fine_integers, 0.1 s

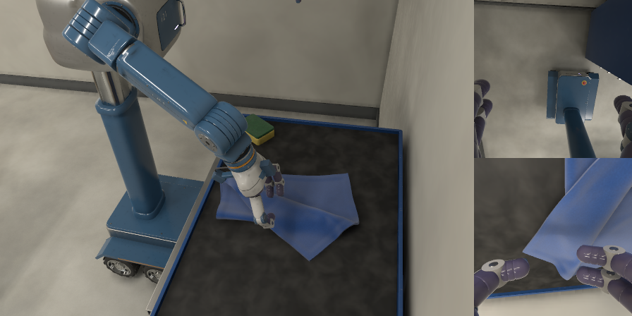R 620 -557 98, 36 11 -93, -7 99 9, 44, tips 0 -31 130, 12 30 130, -12 30 131. L 547 225 246, 0 0 -100, 0 -100 0, 126, tips 0 75 145, 12 -74 147, -12 -74 147. Camera 755 -1120 766, -25 70 -67, 96 27 -8
62014,-55678,9775,-789,27653,1471,4397,0,-3107,12981,1151,2993,13049,-1152,3007,13089,54683,22549,24590,31405,-3,-27,12610,0,7515,14544,1152,-7409,14653,-1151,-7409,14652

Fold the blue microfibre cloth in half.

65955,-58766,8601,-288,26516,1642,4372,0,-3100,12983,1151,3002,13040,-1152,3016,13080,54672,22495,24618,31416,-3,-23,12610,0,7515,14544,1152,-7409,14653,-1151,-7409,14653
